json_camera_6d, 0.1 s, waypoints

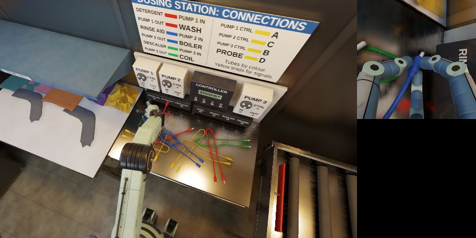R -198 -78 1146, -34 -32 89, 63 -78 -4, 12, tips 0 -15 146, 11 6 145, -12 8 146. Base. Camera 1909, -2 -48 -88
{"arm": {"position": [-0.198, -0.078, 1.146], "rotation": [-0.700, -0.545, -0.463, 0.628, -0.777, -0.035], "gripper": 0.012, "thumb": [0.000, -0.015, 0.146], "index": [0.011, 0.006, 0.145], "middle": [-0.012, 0.008, 0.146]}, "base": [0.000, 0.000, 0.000]}

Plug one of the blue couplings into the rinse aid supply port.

{"arm": {"position": [-0.196, -0.081, 1.141], "rotation": [-0.637, -0.596, -0.488, 0.701, -0.711, -0.048], "gripper": 0.000, "thumb": [0.000, -0.011, 0.145], "index": [0.009, 0.005, 0.144], "middle": [-0.007, 0.004, 0.143]}, "base": [0.000, 0.000, 0.000]}
